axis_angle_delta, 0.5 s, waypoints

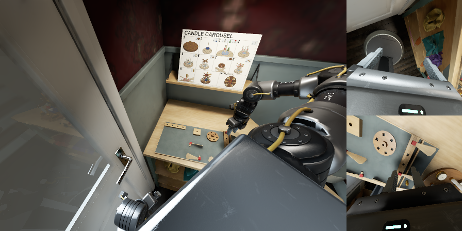R 245 -601 135, -1 2 -100, -26 -97 -1, 36. L 253 -18 60, 13 -22 -97, 7 -97 23, 110. Base. Head -38 47. Camera 113 -50 749, 54 -42 -73, -62 -79 0

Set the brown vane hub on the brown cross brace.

right position: 8.1 3.6 -4.6; rotation: -0.02 -0.02 1.00 27.8
left position: 0.0 0.0 0.0
base: 0.0 0.0 0.0
